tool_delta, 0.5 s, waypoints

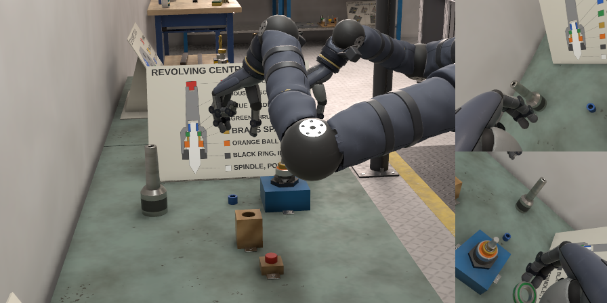R 169 445 1581, 1 100 0, -99 1 -13, 28, tips 15 24 124, 24 67 126, 6 67 125, -10 43 56, -22 42 50. L 12 391 1371, 0 100 0, 81 0 -58, 53, tips 15 -12 125, 24 -81 126, 6 -81 125, -10 -40 66, -21 -39 60. Base. Camera 609, -1 31 95, 100 3 0

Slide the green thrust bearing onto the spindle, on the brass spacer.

R574565506499500489485t501512497i499495499m500495498r500500500l501500500 L500500500500500500501t500501500i500500500m500500500r500500500l500500500 B500500500
